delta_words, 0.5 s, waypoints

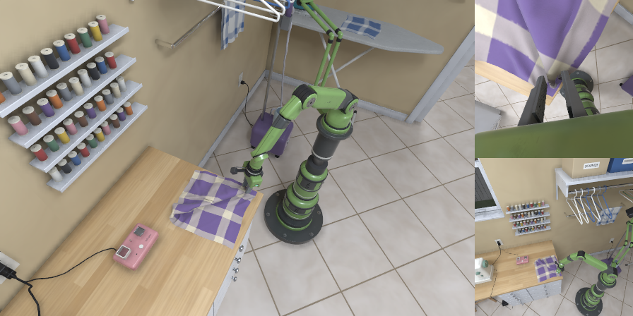R 106 1085 684, -13 99 -5, -31 0 95, 28. Camera 1866, 5 78 62, 100 -6 0

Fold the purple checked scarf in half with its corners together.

R left 14 up 29 away 6 cw 1 tipleft 1
